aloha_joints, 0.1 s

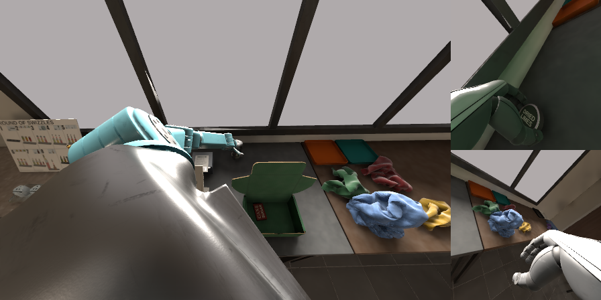R joints 21 55 -40 126 21 -73 56, 423 -256 1112, 9 0 -100, 100 -1 9, 32, tips 15 23 124, 21 70 125, 4 70 125. L joints 21 48 -44 54 28 -25 52, 440 526 885, 0 0 -100, -88 -47 0, 51, tips 15 -11 125, 21 -77 125, 4 -77 126. Torso joints 544. Base. Head 57 49. Camera 59 66 1599, 36 55 -75, 84 -54 0
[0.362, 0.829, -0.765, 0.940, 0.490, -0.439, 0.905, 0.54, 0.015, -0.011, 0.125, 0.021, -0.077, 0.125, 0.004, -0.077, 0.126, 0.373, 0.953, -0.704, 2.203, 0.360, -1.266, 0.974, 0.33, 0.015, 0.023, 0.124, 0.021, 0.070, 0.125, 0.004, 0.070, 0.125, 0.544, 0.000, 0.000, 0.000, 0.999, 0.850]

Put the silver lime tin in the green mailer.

[0.310, 0.972, -0.771, 1.201, 0.486, -0.541, 0.991, 0.38, 0.015, -0.026, 0.123, 0.020, -0.068, 0.124, 0.004, -0.071, 0.124, 0.374, 0.954, -0.703, 2.203, 0.363, -1.267, 0.973, 0.33, 0.015, 0.023, 0.125, 0.021, 0.069, 0.125, 0.004, 0.070, 0.126, 0.544, 0.000, 0.000, 0.000, 0.999, 0.850]
